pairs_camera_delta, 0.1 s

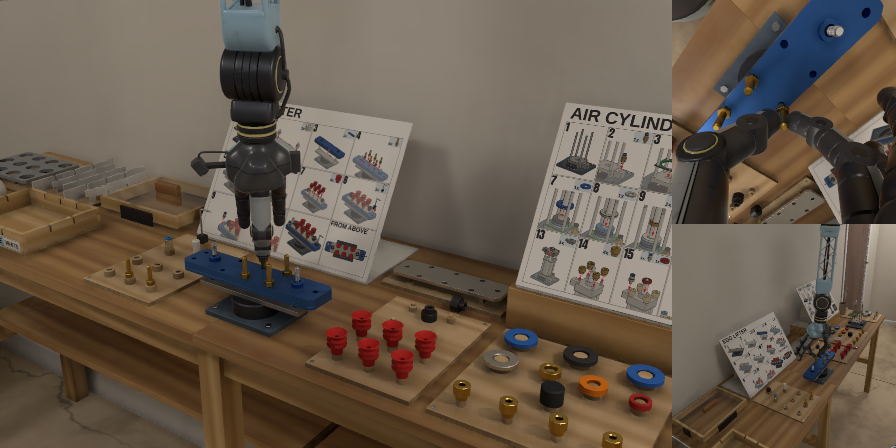R -119 29 1247, 0 90 43, -10 -43 90, 3, tips 0 -15 176, 30 94 176, 0 11 178, -30 97 176. Base. Camera 1381, -1 -93 -36

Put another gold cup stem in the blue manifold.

position x=-1 y=+2 z=+0 grip=-3 thumb thumb_x=+0 thumb_y=+7 thumb_z=-3 index index_x=+0 index_y=+0 index_z=+0 middle middle_x=+0 middle_y=-12 middle_z=-5 ring ring_x=+0 ring_y=+0 ring_z=+0 | base forward=+0 left=+0 turn_left=+0.0
